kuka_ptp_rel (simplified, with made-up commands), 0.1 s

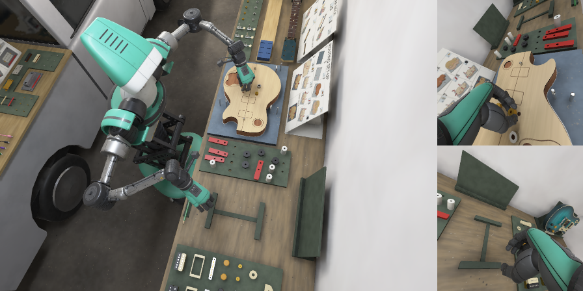R joints 114 92 -85 119 72 -86 51, 452 -416 207, 0 1 -100, 91 -42 -1, 28, tips 15 25 124, 21 68 125, 4 69 125, -12 69 122, -27 71 109. L joints 93 71 -80 111 94 -65 -6, 488 230 106, -8 7 -99, -70 71 11, 9, tips 15 -33 124, 24 -56 126, 6 -59 125, -10 -43 56, -22 -42 51. Torso joints 232. Base. Camera 656 -664 1303, -16 40 -90, 97 22 -8

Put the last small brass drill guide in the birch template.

R: PTP_REL {A1 0.04, A2 0.04, A3 0.04, A4 0.11, A5 0.01, A6 -0.07, A7 0.05}
R: GRIP(28.1)
L: PTP_REL {A1 0.27, A2 -2.12, A3 -0.61, A4 -1.52, A5 -0.80, A6 -2.56, A7 0.48}
L: GRIP(0.0)
